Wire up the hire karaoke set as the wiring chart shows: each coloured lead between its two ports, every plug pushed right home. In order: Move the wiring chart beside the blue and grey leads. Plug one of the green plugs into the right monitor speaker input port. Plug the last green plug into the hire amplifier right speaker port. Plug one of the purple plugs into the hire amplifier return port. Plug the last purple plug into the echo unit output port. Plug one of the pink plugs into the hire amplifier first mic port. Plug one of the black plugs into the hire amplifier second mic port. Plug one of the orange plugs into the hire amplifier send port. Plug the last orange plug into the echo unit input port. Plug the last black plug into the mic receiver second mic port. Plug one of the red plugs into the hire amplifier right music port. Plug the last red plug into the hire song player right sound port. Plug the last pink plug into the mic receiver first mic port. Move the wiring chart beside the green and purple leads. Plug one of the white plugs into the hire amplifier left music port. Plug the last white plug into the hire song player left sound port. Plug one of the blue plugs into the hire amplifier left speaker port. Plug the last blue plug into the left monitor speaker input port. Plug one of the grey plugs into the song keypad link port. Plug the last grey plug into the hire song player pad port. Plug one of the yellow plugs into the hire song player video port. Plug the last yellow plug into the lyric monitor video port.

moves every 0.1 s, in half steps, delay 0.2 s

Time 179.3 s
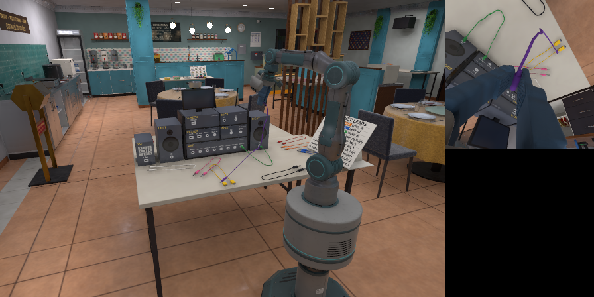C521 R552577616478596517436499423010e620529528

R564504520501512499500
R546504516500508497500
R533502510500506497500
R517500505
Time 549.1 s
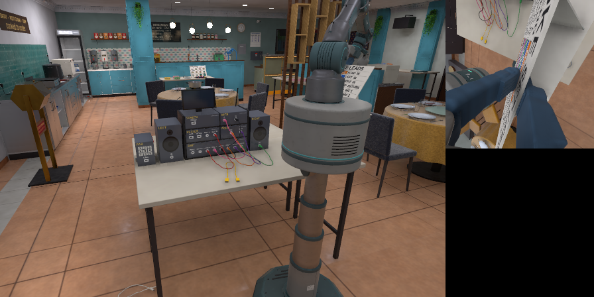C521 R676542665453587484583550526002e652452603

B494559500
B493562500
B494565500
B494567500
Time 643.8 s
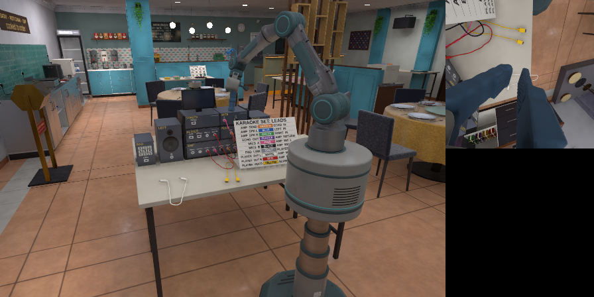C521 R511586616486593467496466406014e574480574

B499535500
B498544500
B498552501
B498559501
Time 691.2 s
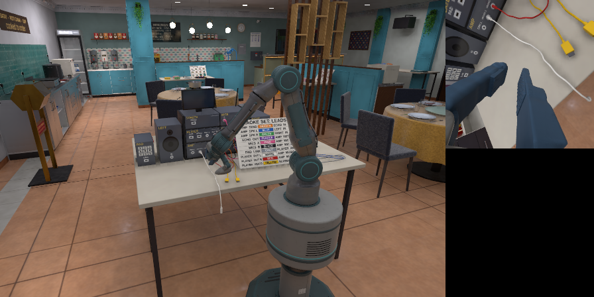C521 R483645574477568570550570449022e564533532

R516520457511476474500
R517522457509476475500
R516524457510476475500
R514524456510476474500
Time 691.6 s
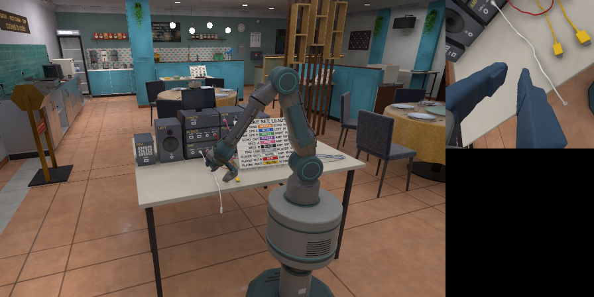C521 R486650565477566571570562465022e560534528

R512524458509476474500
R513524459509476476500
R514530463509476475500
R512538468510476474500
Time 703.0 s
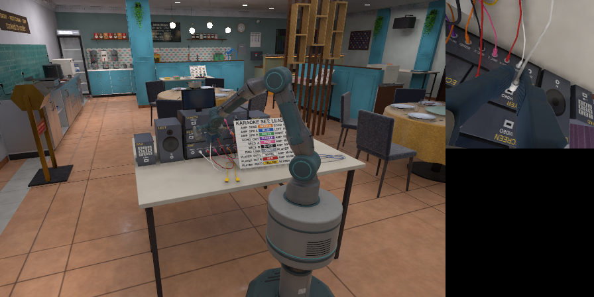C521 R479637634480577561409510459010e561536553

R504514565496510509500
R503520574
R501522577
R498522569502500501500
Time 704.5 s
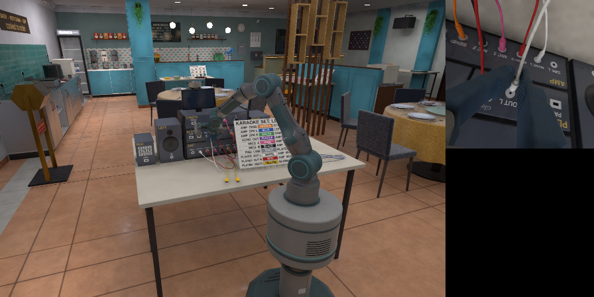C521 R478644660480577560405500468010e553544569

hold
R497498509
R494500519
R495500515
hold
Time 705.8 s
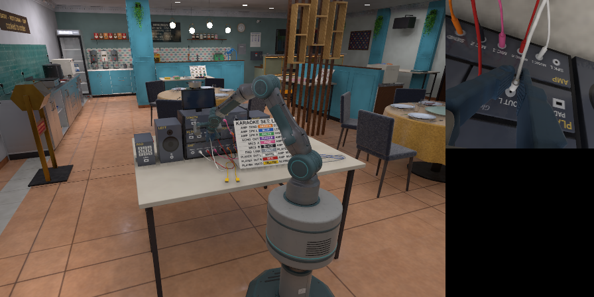C521 R477644664480577560405500468010e551546571

R499496502
R500496500
hold
hold
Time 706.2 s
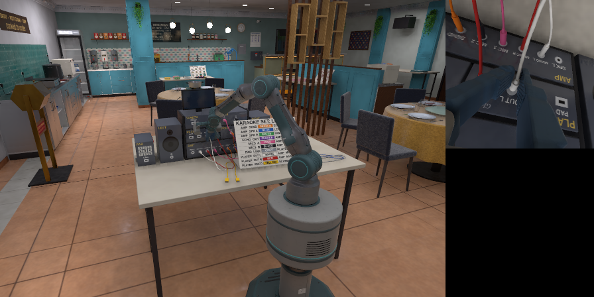C521 R476644665480577561405500469010e551546571

R503498499
R502500501
R501500503
R501498504
R501496504
R501496504
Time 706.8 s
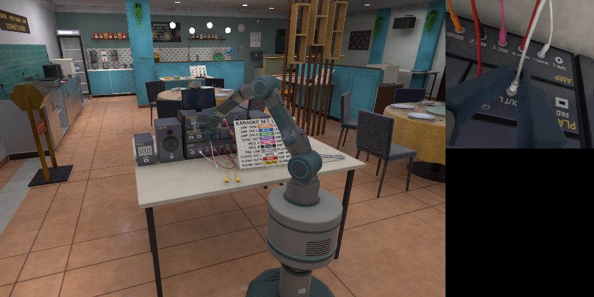C521 R476644666480577561405500469010e551546572

hold
hold
hold
R501498503
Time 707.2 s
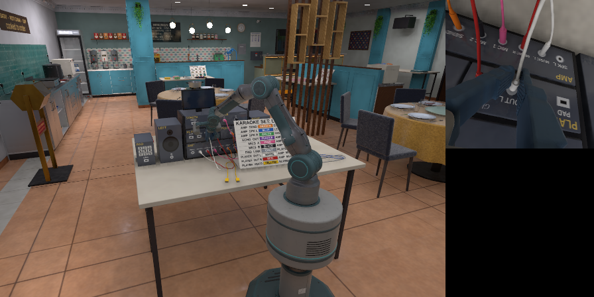C521 R476644667480577561405500469010e550547572

R501496504
R502496507
R501496509
R501498509
R501498509
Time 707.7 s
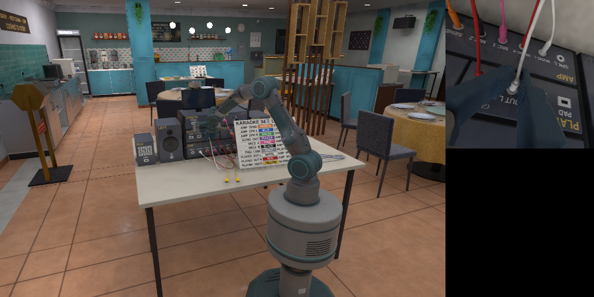C521 R475644668480577561405500469010e550547573

R501496509
R499496510
R498496512
R499496510
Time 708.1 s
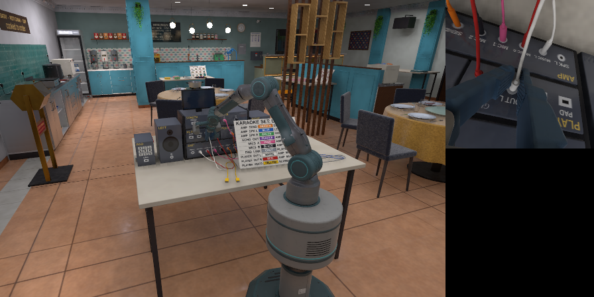C521 R475644668480577561405500469010e550548573

R500496506
hold
hold
R499496508
R499496510
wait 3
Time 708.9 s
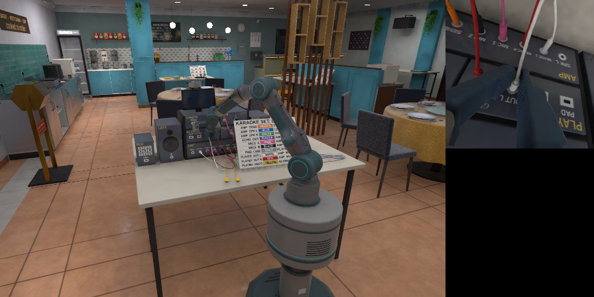C521 R475644669481577561405500469010e549548574

R500496506
R501496503
R504496499
R506496496
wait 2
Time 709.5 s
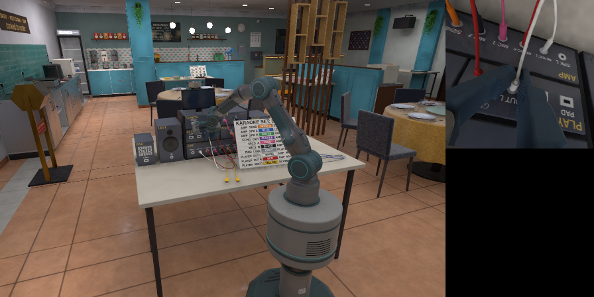C521 R475644669480577561405500469010e550548574

R506496496500500500515
R506496496500500500508
hold
R505498497500502500500
hold
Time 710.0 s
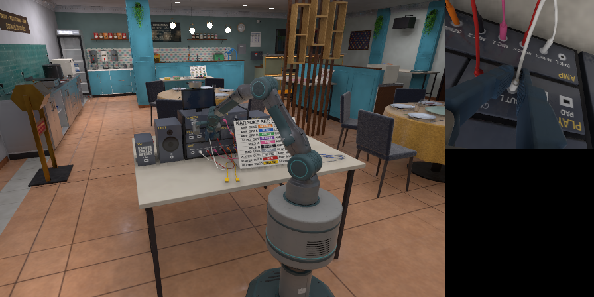C521 R475644669480577561405500468022e550548574

R503498499
hold
R503494492
R504490487
R507478479
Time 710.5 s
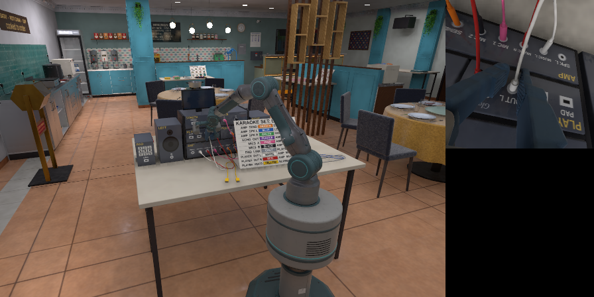C521 R475644669480577561405500469018e550548574

R508472475
R506480481
hold
R503498499
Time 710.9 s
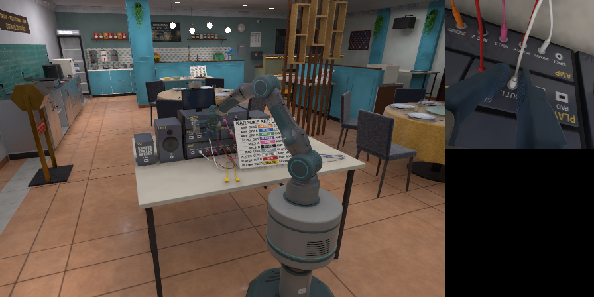C521 R476641665480577561405500469018e552545571

hold
hold
hold
R506480483500500500503
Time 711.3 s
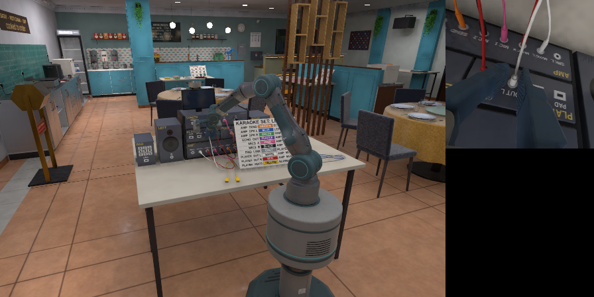C521 R476640664480577561405500469018e552545570

R513460466
R526438447496498499500
R537428440492496497496
R542422438491494497500
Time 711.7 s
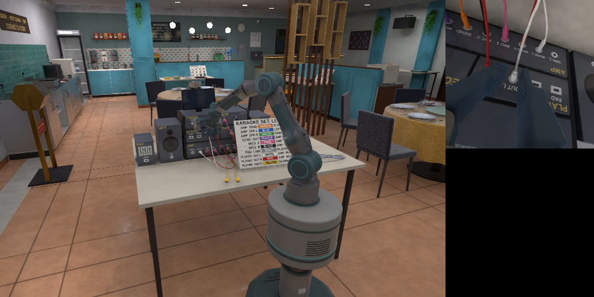C521 R478635660480577561405500469021e555542567

R544424439489492496500
R546426442489492496500
R550426448489492496500
R557430458489490496500
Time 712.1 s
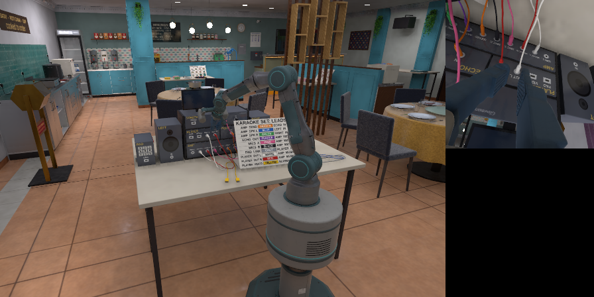C521 R486620647479581555407500464018e567535556

R568436467489490495500
R579448478488488497500
R590456486488488497500
R598460494490488498500
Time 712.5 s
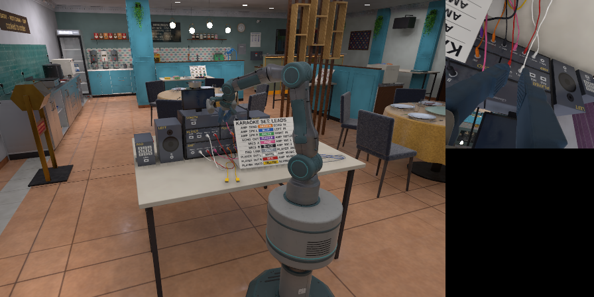C521 R498606639478585547409500458018e579530547

R600462496491488496500
R599462495491486495500
R594464495490486497500
R597466492490488497500
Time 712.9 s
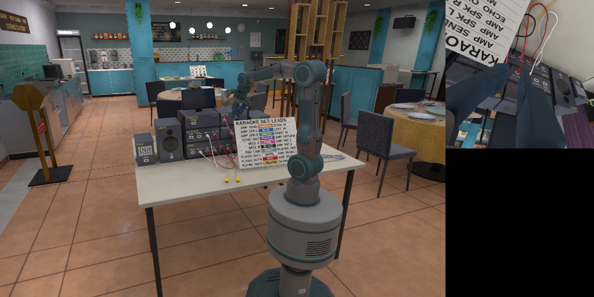C521 R518598638475589539414498449018e590528539

R600468491490488496500
R601470493492486495500
R600476502492486494500
R601486510492486494500
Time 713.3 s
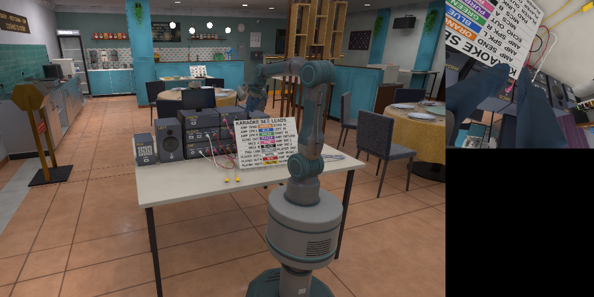C521 R538591636472591530419495441018e595528532

R602496516492486497500
R602504522492484497500
R603510525494482495500
R604512527494482495500
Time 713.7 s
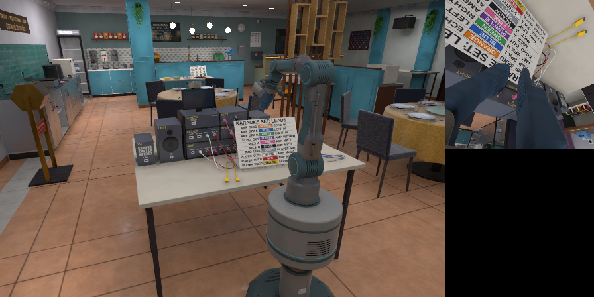C521 R559589639471593523426493433018e595528531

R603510524494484495500
R603508526494484494500
R601504528494484494500
R601506528493484495500
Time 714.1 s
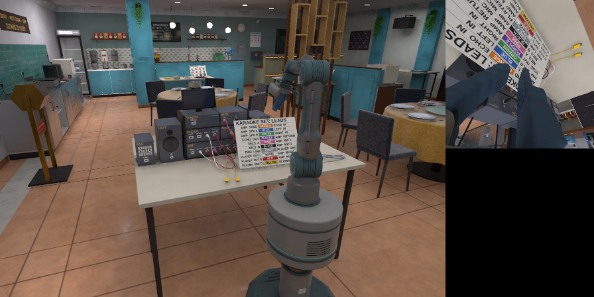C521 R580592644471594515435492424018e595528539

R599512526493482495500
R599514528495482497500
R602512528495482496500
R600510527494484495500
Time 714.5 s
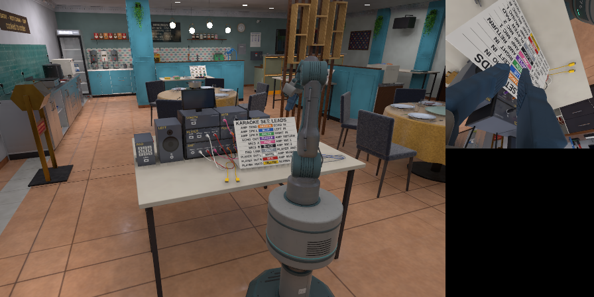C521 R601593650471595507445489417018e598530552

R595512528494484494500
R591520528495482496500
R586532528495482499500
R574546528495484498500
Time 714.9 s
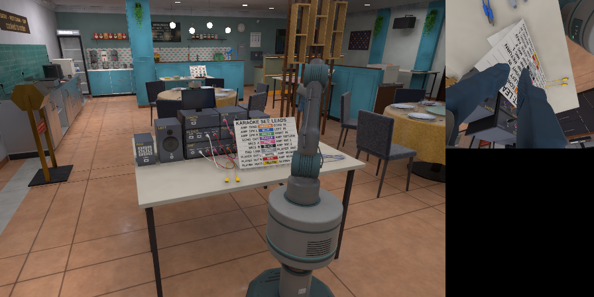C521 R621596657472596499456487411018e606534566

R564560528493484499500
R556574529494484501500
R551582530495484502500
R547584530494484502500
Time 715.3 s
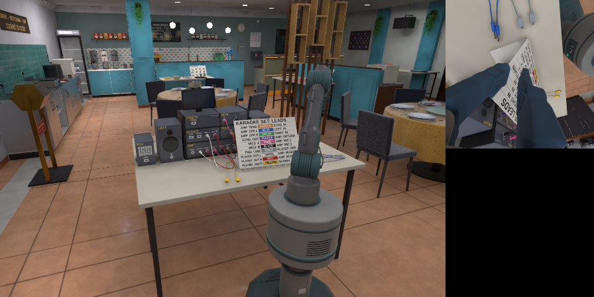C521 R637607663473596491468482407018e615542580

R542582531494484500500
R536584529494486502500
R525584530492488503500
R513586529490490503500
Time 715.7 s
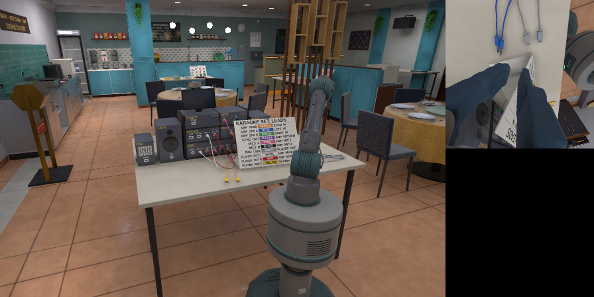C521 R647625670472594483479477405018e623553594

R500588529491492505500
R490592524489494505500
R487592518488496503500
R485586515488498503500
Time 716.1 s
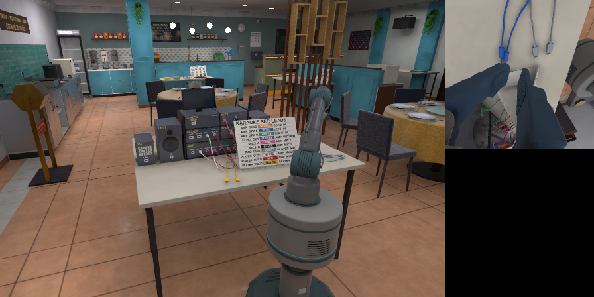C521 R649644677470592474487469406018e629568607

R486574510490500503500
R487556506492500500500
R488540502496500499500
R492520501
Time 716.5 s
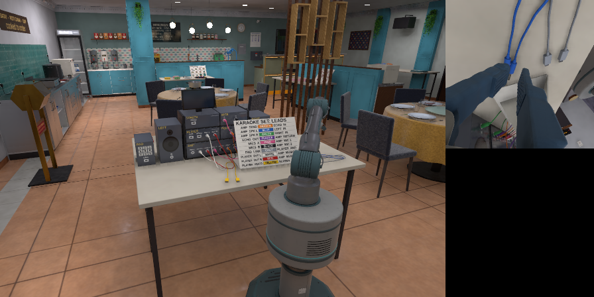C521 R647662680468588466489461409018e630582616

R497504499500500500500
R499496498
hold
hold
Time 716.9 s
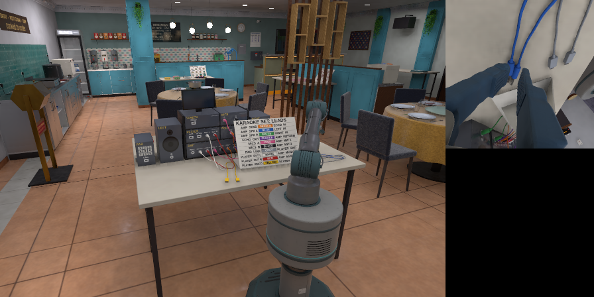C521 R646666681468588464489459409018e630587618

hold
R497496497
hold
R495496497
R497498497
hold
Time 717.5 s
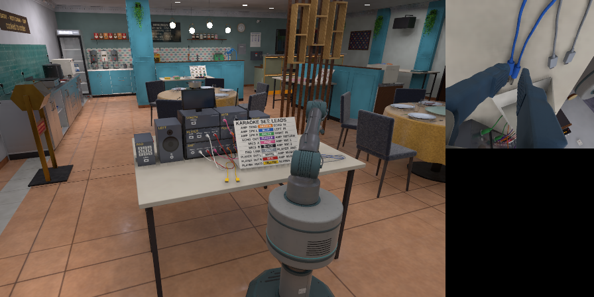C521 R645666681468588464489459409018e630586618

hold
R503498497505500496512
R509500495511500494500
R517502493516500491500
R521506494519500488500
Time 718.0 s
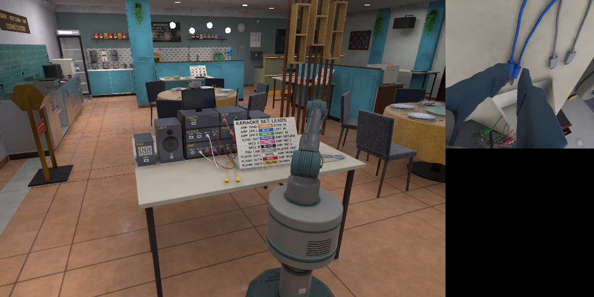C521 R646666681469589465489460409018e630585618

R522508496521498488500
R522508496524498487500
R521508495523500486500
R521506495522500487500
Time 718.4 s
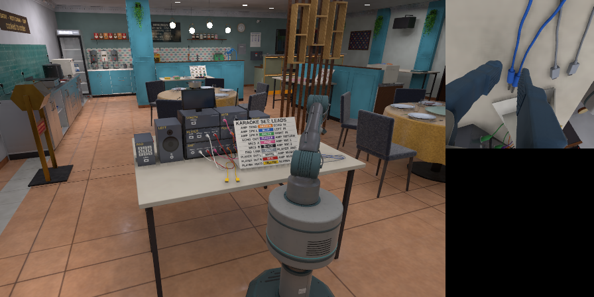C521 R650668680476594477487473404030e629576612

R522508496520500488500
R519510494520500488500
R515510495517500491500
R512510496513500492500
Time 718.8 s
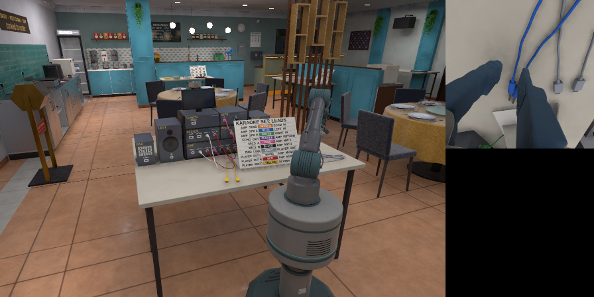C521 R655670679484598492486490402030e628567606

R506514499
R500512498
R498506498
hold
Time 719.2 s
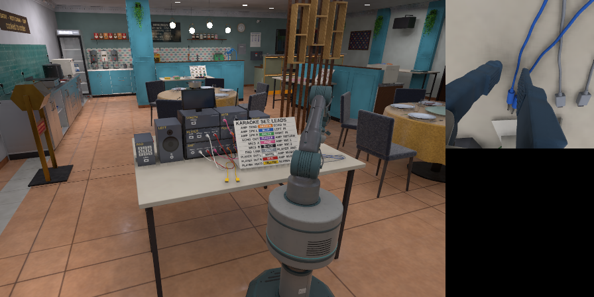C521 R657673679490599502485500401030e628563603

hold
R497504496
R497508496502498500500
R498512498
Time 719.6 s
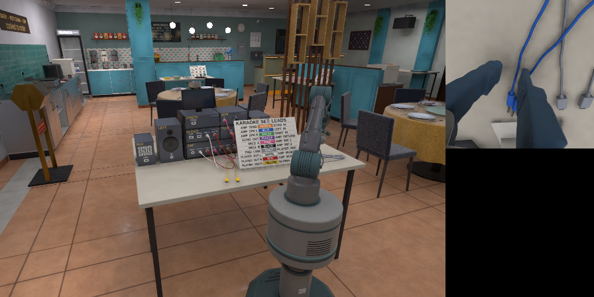C521 R657675679490599501485500401030e628564603

R498508500
R494506503
R491500505
R487500510
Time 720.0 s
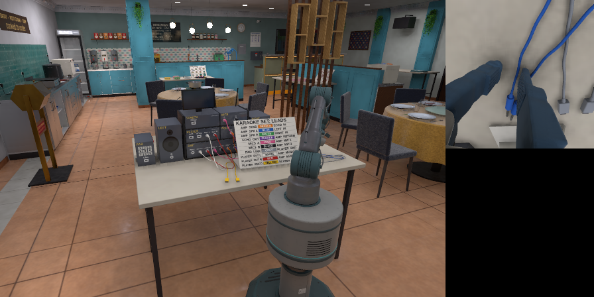C521 R657677679490599502486501401030e628564604

R484500514
R482500515
R480498517
R480498517500500502500
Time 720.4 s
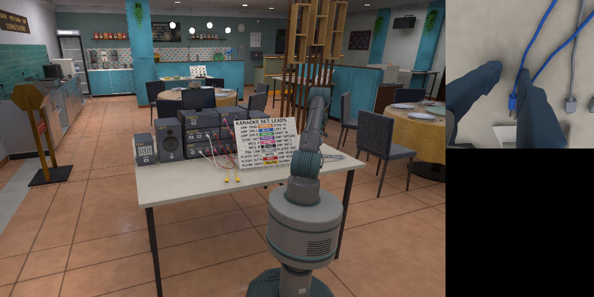C521 R655678682490599502486500401030e627565605

R478498515
R480496513
R478496515
R480496513
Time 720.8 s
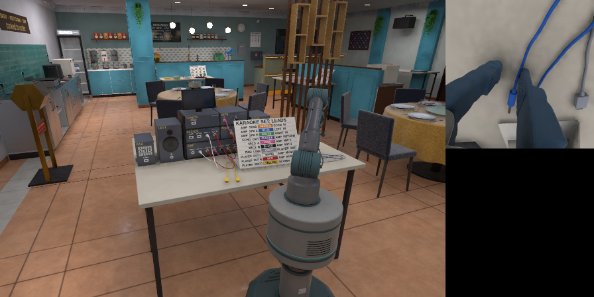C521 R651678685490599501486500401030e625567607

R481496509
R486496504
R490498501
hold
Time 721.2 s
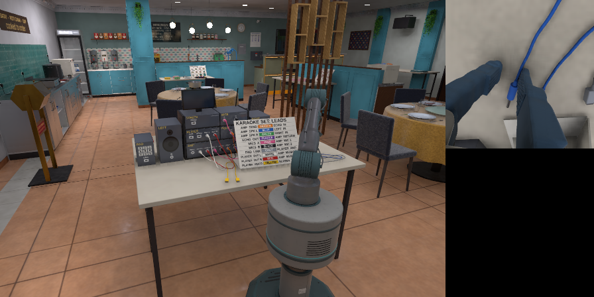C521 R647678688489599501486500401030e624568609

hold
R498496498
hold
hold
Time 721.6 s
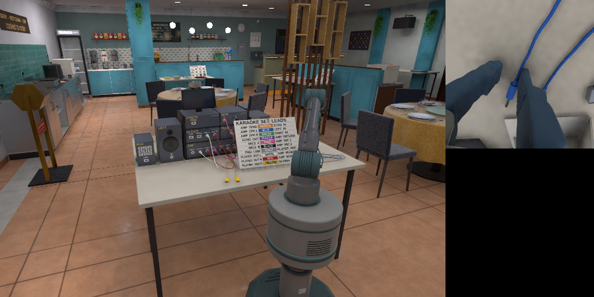C521 R646678689489599502486500401030e623568609

R500486498
R499476496
R495470495496502503500
R491470491491504505488
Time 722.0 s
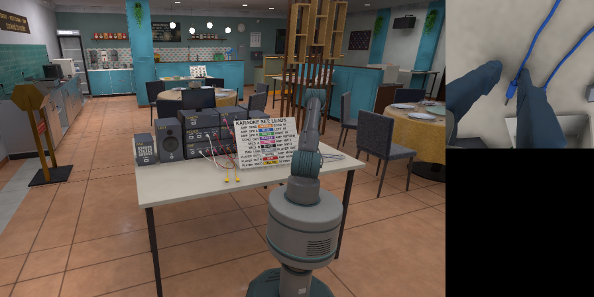C521 R646677689489599502486500401030e623568609

R486476486483506511500
R483480481478506514500
R481486477477508517500
R478488474475510518500
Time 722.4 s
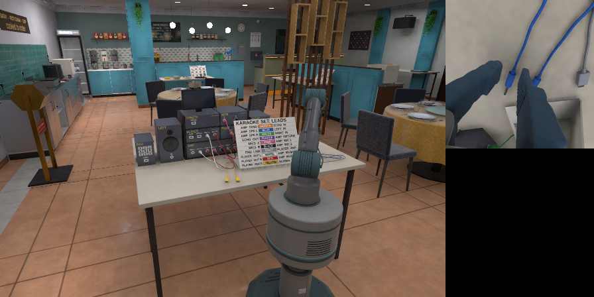C521 R644671687484598494483491402021e623568609

R477488473473510517500
R478490475473508516500
R482494479477508514500
R484498480483506513500
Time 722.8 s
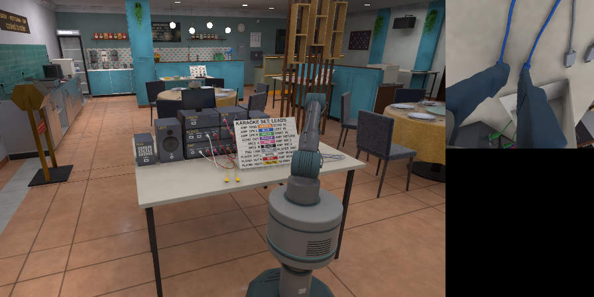C521 R640669682472593478479471407018e625574613

R489504485490504508500
R493508488
R495506494498500501500
hold
